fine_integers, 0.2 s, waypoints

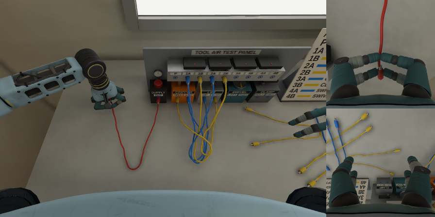R 302 -450 191, 0 0 -100, 0 100 0, 112, tips 19 -66 131, 19 66 131, -19 66 131, -19 -66 131. L 458 206 67, 0 0 -100, -37 93 0, 0, tips 19 6 107, 19 -7 108, -19 -12 107, -19 12 107. Base. Head 0 60. Camera 120 -1 616, 51 0 -86, 0 -100 0
30177,-45035,19116,26,-31403,8,11170,1859,-6603,13109,1857,6596,13111,-1857,6590,13113,-1857,-6595,13111,45768,20570,6680,5841,-30843,-4,0,1859,604,10749,1857,-742,10764,-1857,-1189,10729,-1857,1153,10712,0,0,0,-19,10396

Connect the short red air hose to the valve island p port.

30195,-45056,19094,28,-31412,-1,11170,1859,-6583,13116,1857,6567,13123,-1857,6567,13122,-1857,-6567,13123,44365,13476,9998,4093,-31206,16,0,1867,-159,10153,1857,494,9692,-1857,115,9722,-1857,-89,9806,-3,0,2,-21,10394
